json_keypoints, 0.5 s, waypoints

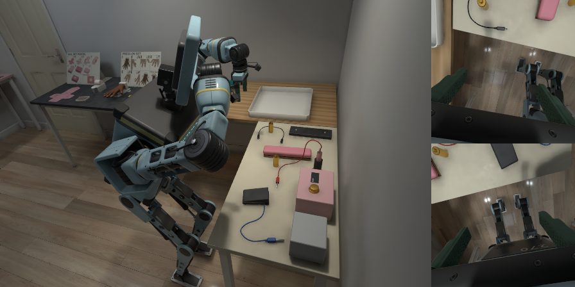R 299 15 1128, 0 0 -100, 0 -100 0, 110. L 282 397 1079, 0 0 -100, 0 -100 0, 110. Base. Camera 643 -762 1649, -35 74 -58, 93 35 -11
{"right": {"points": [298.7, 14.5, 1247.6, 298.7, 79.6, 1127.7, 298.6, -50.4, 1127.5]}, "left": {"points": [282.0, 396.6, 1199.1, 281.8, 331.7, 1079.1, 282.1, 461.7, 1079.2]}, "base": [0.0, 0.0, 0.000]}

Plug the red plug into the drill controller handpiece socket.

{"right": {"points": [320.1, -10.8, 1228.0, 318.0, 49.3, 1108.1, 322.1, -70.7, 1108.0]}, "base": [0.2, 0.0, 0.000]}
